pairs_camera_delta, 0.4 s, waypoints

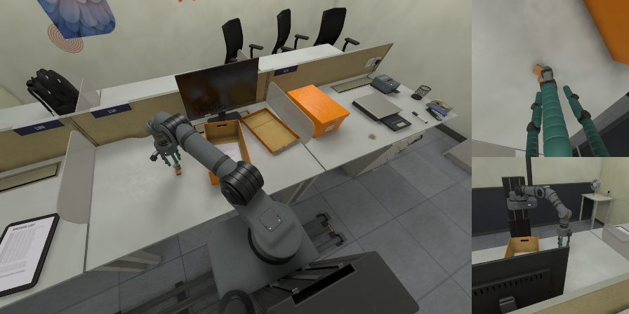R -356 38 985, 1 58 81, 98 -16 10, 62. Base. Camera 929, 0 -58 -81

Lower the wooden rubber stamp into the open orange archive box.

position x=-16 y=+19 z=+42 rotation rx=+0.3 ry=-0.3 rz=+0.3 grip=-8
